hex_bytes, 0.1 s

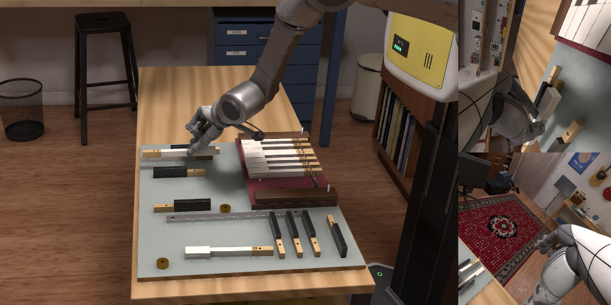R -98 307 1446, 0 100 0, -93 0 -37, 104, tips 9 -10 133, 25 112 135, 7 113 135, -11 113 131. L -70 737 1268, -59 81 -4, 7 0 -100, 0, tips 17 -39 134, 17 -62 135, 7 -47 70, -11 -45 61. Camera 810, 2 51 86, 100 -3 0

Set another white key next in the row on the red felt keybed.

7FF7FB7FE80080080100080080080080080080080080080080080080080A80F7A48818078A4FFF8008008008008008008008008007F97F27F9
